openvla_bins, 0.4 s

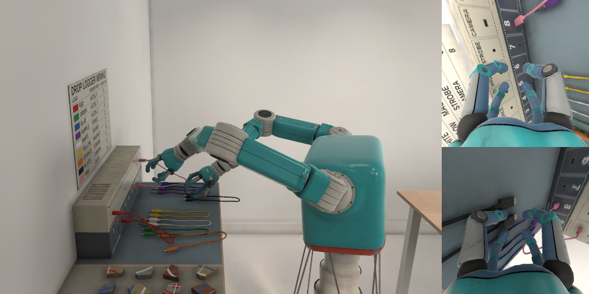R -117 170 1575, -76 63 17, -48 -72 51, 38, tips 0 -26 122, 25 0 123, 0 26 123, -26 0 122. L -234 89 1450, -74 52 43, 65 38 66, 38, tips 0 25 123, 25 0 123, 0 -26 123, -26 0 123. Base. Camera 650, 2 -96 -29

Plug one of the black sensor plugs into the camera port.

127 127 127 128 128 128 87 128 128 129 128 128 128 128 128 128 128 128 128 128 128 128 128 128 128 76 128 128 128 128 128 128 128 128 128 128 128 128 128 128 128
